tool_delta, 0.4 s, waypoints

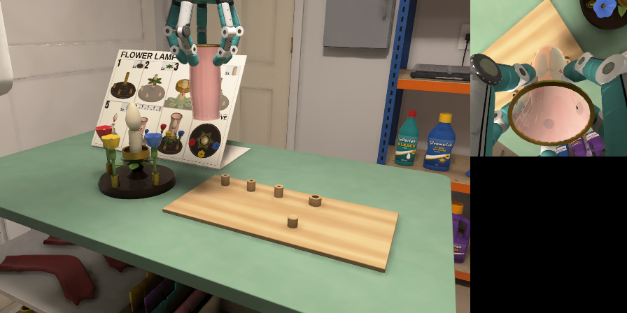R -53 53 693, 0 100 0, 47 0 88, 56, tips 0 -33 146, 34 -11 146, 22 30 146, -22 30 146, -32 -10 146. Base. Camera 338, 0 33 95, 100 -1 0

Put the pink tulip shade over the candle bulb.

R661508460500501500485t500516494i478507491m486481491r514483491l520507491 B500500500
